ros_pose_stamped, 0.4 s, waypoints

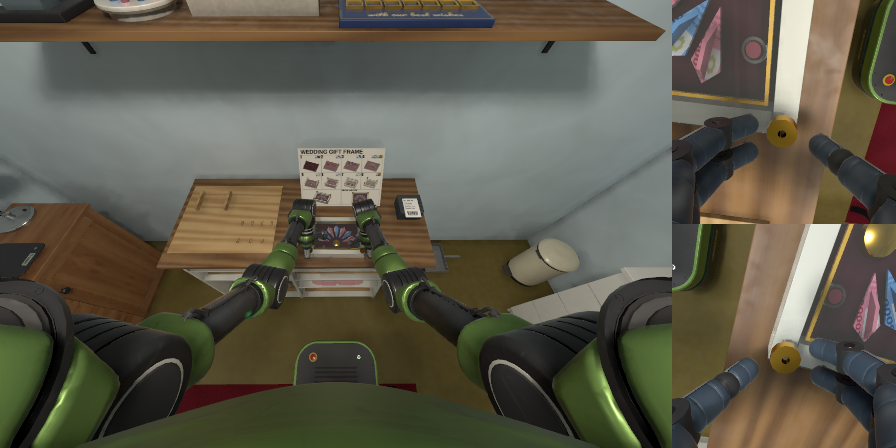R 558 -122 880, 7 4 -100, 92 38 8, 38, tips 0 -28 145, 12 27 147, -12 27 147. L 560 119 879, 6 1 -100, -100 0 -6, 37, tips 0 27 145, 12 -27 147, -12 -27 147. Base. Head 0 57. Camera 128 0 1786, 53 0 -85, 0 -100 0
right_pose: {position: {x: 0.5578, y: -0.1223, z: 0.8799}, orientation: {x: 0.555, y: 0.831, z: 0.036, w: 0.017}}
right_gripper: {position: 0.0380}
right_thumb: {thumb_x: 0.0000, thumb_y: -0.0280, thumb_z: 0.1452}
right_index: {index_x: 0.0115, index_y: 0.0271, index_z: 0.1465}
right_middle: {middle_x: -0.0115, middle_y: 0.0272, middle_z: 0.1469}
left_pose: {position: {x: 0.5598, y: 0.1187, z: 0.8790}, orientation: {x: -0.705, y: 0.708, z: -0.018, w: 0.027}}
left_gripper: {position: 0.0374}
left_thumb: {thumb_x: 0.0000, thumb_y: 0.0275, thumb_z: 0.1450}
left_index: {index_x: 0.0115, index_y: -0.0273, index_z: 0.1469}
left_middle: {middle_x: -0.0115, middle_y: -0.0266, middle_z: 0.1467}
base: {forward: 0.0000, left: 0.0000, turn_left: 0.000}
head: {pan: -0.002, tilt: 1.001}

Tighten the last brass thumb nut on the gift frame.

right_pose: {position: {x: 0.5605, y: -0.1233, z: 0.8785}, orientation: {x: 0.058, y: 0.998, z: 0.019, w: -0.004}}
right_gripper: {position: 0.0383}
right_thumb: {thumb_x: 0.0000, thumb_y: -0.0277, thumb_z: 0.1451}
right_index: {index_x: 0.0115, index_y: 0.0272, index_z: 0.1465}
right_middle: {middle_x: -0.0115, middle_y: 0.0276, middle_z: 0.1469}
left_pose: {position: {x: 0.5625, y: 0.1168, z: 0.8788}, orientation: {x: -0.967, y: 0.255, z: -0.001, w: 0.019}}
left_gripper: {position: 0.0376}
left_thumb: {thumb_x: 0.0000, thumb_y: 0.0276, thumb_z: 0.1450}
left_index: {index_x: 0.0115, index_y: -0.0275, index_z: 0.1469}
left_middle: {middle_x: -0.0115, middle_y: -0.0264, middle_z: 0.1466}
base: {forward: 0.0001, left: 0.0000, turn_left: 0.000}
